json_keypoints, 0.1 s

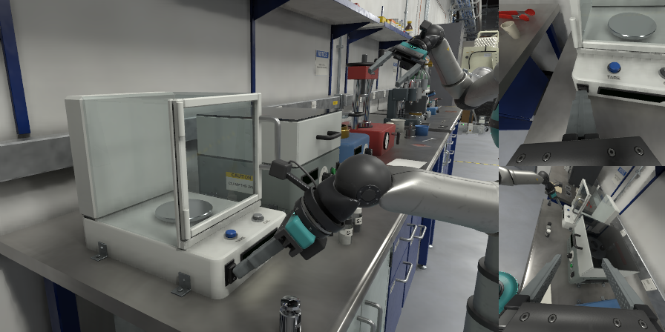R 353 -93 1242, 39 77 -51, 89 -18 41, 80. L 396 592 953, 71 18 -68, 24 -97 0, 0. Camera 121 997 1238, 52 -82 -24, -84 -54 -1
{"right": {"points": [306.3, -184.9, 1303.5, 308.6, -83.9, 1221.8, 397.8, -101.9, 1263.1]}, "left": {"points": [310.4, 571.3, 1034.5, 398.0, 582.7, 952.6, 393.1, 602.1, 952.6]}}

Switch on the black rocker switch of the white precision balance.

{"right": {"points": [306.5, -185.0, 1303.5, 308.7, -83.9, 1221.8, 398.0, -102.0, 1263.0]}, "left": {"points": [316.9, 570.6, 1033.6, 404.5, 582.2, 951.8, 399.6, 601.6, 951.7]}}
